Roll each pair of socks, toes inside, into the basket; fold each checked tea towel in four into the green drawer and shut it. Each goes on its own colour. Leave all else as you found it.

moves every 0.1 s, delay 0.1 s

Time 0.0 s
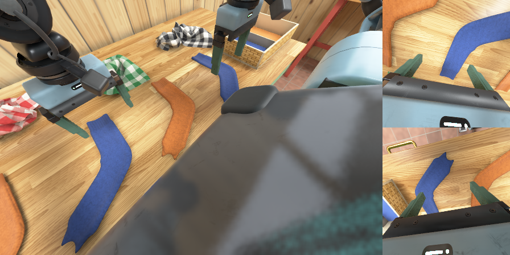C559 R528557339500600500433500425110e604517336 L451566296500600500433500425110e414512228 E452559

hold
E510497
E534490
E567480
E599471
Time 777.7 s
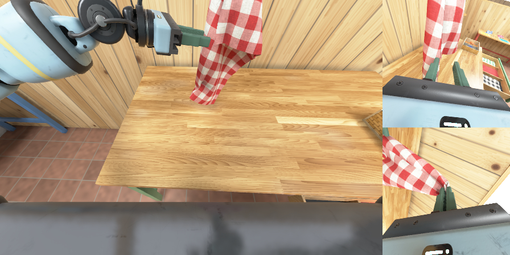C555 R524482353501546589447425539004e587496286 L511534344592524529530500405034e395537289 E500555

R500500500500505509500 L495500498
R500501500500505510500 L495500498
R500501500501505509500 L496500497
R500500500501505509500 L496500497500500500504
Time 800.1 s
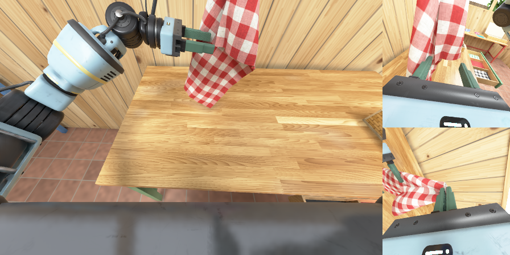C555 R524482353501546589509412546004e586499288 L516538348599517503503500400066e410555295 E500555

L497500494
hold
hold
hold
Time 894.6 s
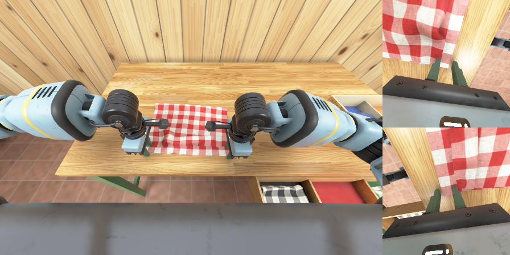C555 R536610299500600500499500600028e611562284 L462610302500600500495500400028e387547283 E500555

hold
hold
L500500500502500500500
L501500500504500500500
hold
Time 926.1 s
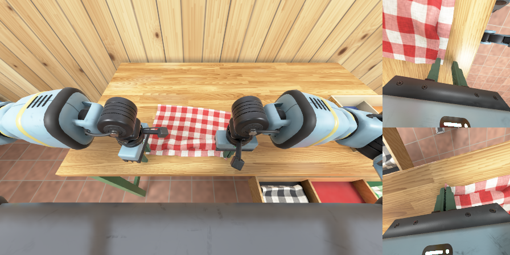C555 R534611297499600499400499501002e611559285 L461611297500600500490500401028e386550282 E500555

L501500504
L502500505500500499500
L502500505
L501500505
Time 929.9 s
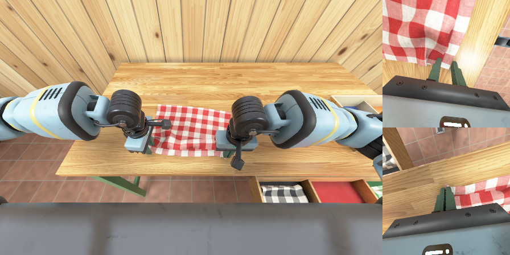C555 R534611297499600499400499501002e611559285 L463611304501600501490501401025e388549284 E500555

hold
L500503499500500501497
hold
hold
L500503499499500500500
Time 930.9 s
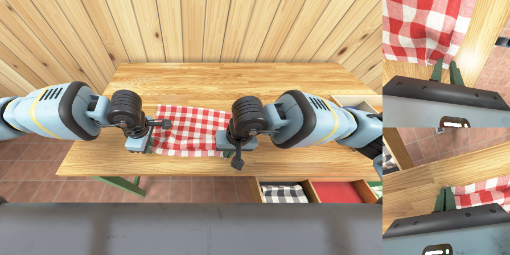C555 R534611297499600499400499501002e611559285 L463611304500600502490502401018e389549284 E500555

hold
hold
hold
L499503499499500500496
hold
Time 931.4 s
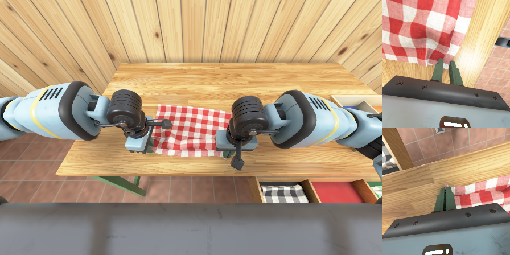C555 R534611297499600499400499501002e611559285 L463611304500600502490502400012e389549284 E500555

hold
hold
L500504498499500501497
hold
L499503498
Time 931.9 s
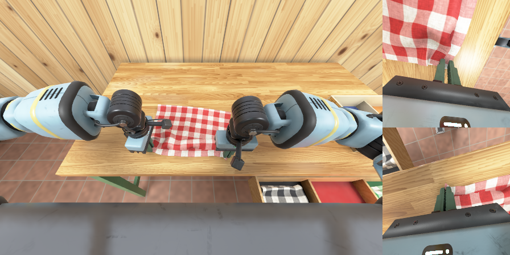C555 R534611297499600499400499501002e611559285 L463611304500600502491502400008e389549284 E500555

L499503499499501500500
L500503499499501500497
hold
L500503498499500500507
hold
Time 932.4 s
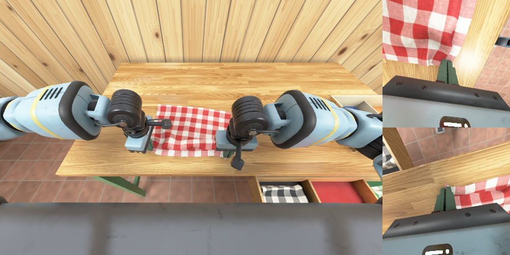C555 R534611297499600499400499501002e611559285 L463611304500600502490502401001e389549284 E500555

hold
hold
L499504499500500501497
hold
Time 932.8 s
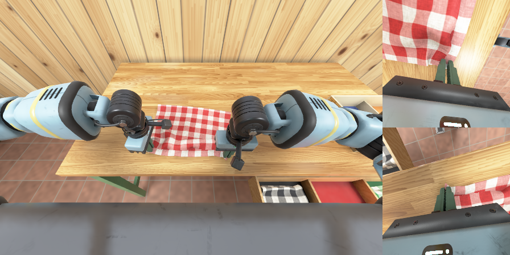C555 R534611297499600499400499501002e611559285 L463611304501600501490502401006e389549284 E500555

L500503499499500500507
hold
hold
L499503499500500501497
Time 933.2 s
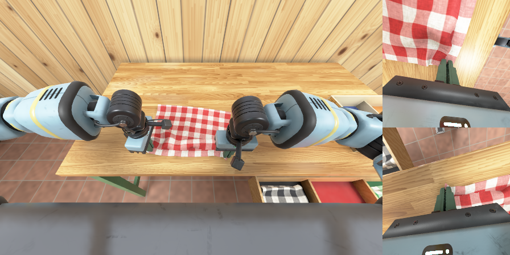C555 R534611297499600499400499501002e611559285 L463611304501600502490502401004e389549284 E500555

hold
L500503499499500500507
hold
hold
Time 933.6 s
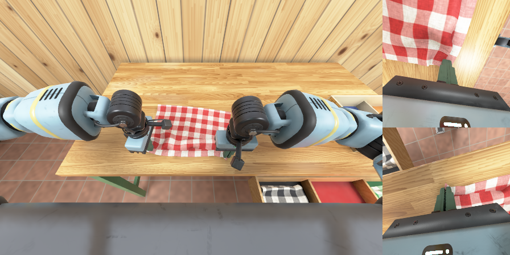C555 R534611297499600499400499501002e611559285 L463611304500600502490502400004e389549284 E500555

L499504500500500500495
L499503500
hold
hold
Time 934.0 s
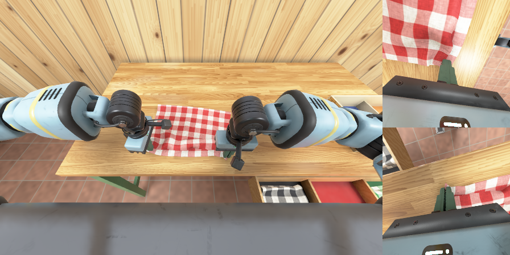C555 R534611297499600499400499501002e611559285 L463611304501600502490502400000e388549284 E500555

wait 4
L498496500
L497492500498502501514
L495489501498506499509
L493489502499510496517
L490489502500512494500
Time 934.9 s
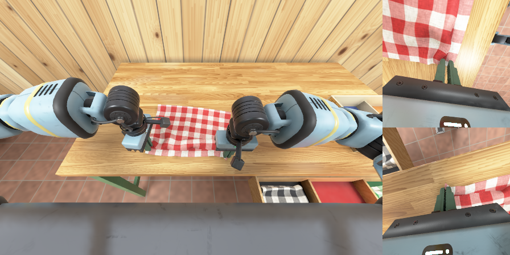C555 R534611297499600499400499501002e611559285 L462608304501600500486500401013e387548283 E500555

L489490502501512494515
L489490504501512494500
L489491504500512494500
L493494503500507496500
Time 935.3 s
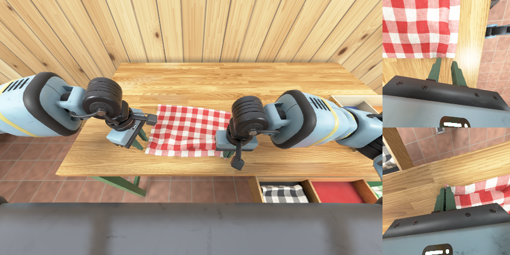C555 R534611297499600499400499501002e611559285 L458603305510600500469503405026e380546277 E500555

hold
hold
hold
hold
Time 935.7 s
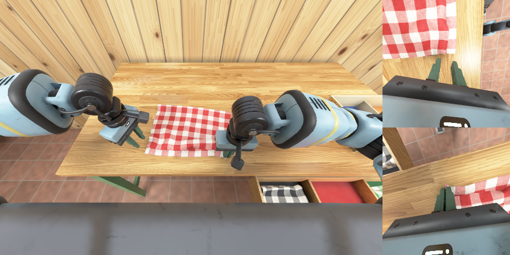C555 R534611297499600499400499501002e611559285 L456602306513599499463504407026e378546275 E500555

R502500500500500500508
R504500501500500500518
R505499500
R505499500500500500510
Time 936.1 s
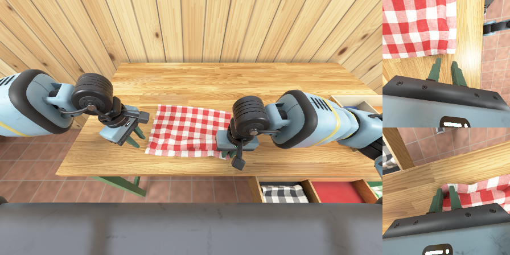C555 R535611297499600499400499501020e611559285 L456602306513599499463504407026e378546275 E500555

R504499500
R504497500
R504494500
R504491501
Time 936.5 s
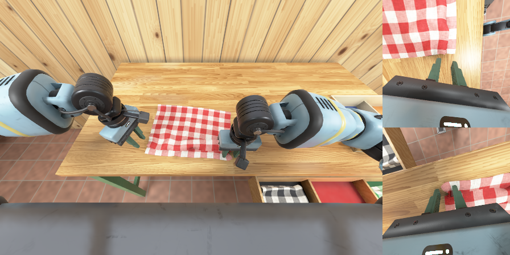C555 R537610297499600499400499501030e613558284 L456602306513599499463504407026e378546275 E500555

R505490501
R507490501500501500500
R508490503500506502500
R510490506500511505500
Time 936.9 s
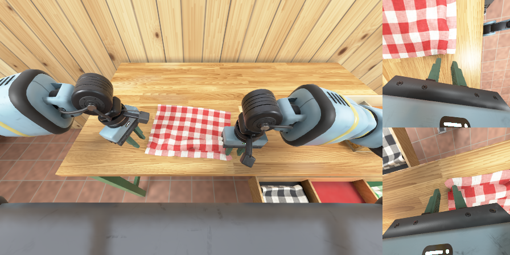C555 R539606297499600499400499502030e615556283 L456602306513599499463504407026e378546275 E500555

R511491508499513506500
R512491509499513506500
R512491509499513506500
R511491509499512505500
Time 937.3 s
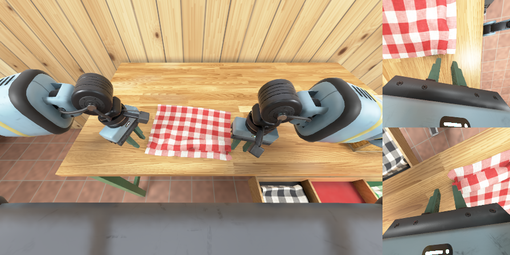C555 R544602300491600499402491520030e622554277 L456602306513599499463504407026e378546275 E500555

R507495506500507503500
hold
hold
hold
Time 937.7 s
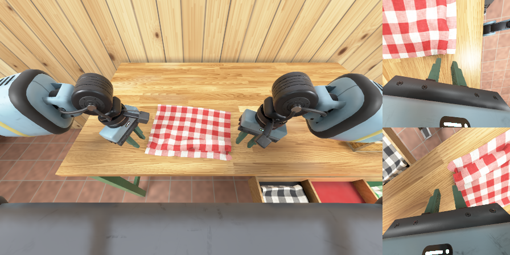C555 R547599303486599500406486531030e626554274 L456602306513599499463504407026e378546275 E500555

R494498508500499498500 L507498499503506502500
R489496517501497497500 L514496498506512504500
R486494521501497497500 L517495497507514504500
R487494521501497496504 L516494497507514504505
